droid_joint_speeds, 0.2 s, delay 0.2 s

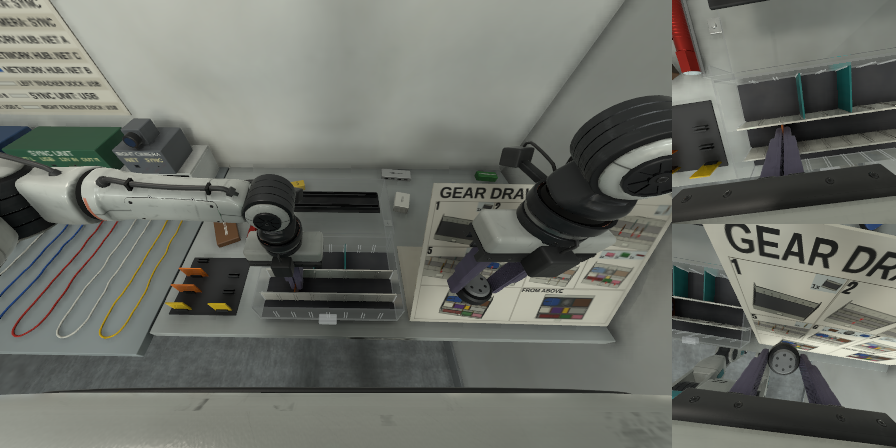R joints 92 66 -83 139 97 -95 74, 298 -234 157, 0 0 -100, 0 -100 0, 56. L joints 82 31 -97 118 78 -83 87, 353 89 38, 0 0 -100, -1 -100 0, 2. Torso joints 395. Base. Head 0 52. Camera 144 0 517, 62 0 -79, 0 -100 0

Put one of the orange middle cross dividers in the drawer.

[0.00, 0.00, 0.00, 0.00, 0.00, 0.00, 0.00, 0.62, 0.01, 0.00, 0.01, 0.00, 0.01, -0.01, 0.00, 0.90, 0.000, 0.000, 0.000, 0.00, 0.00, 0.00]
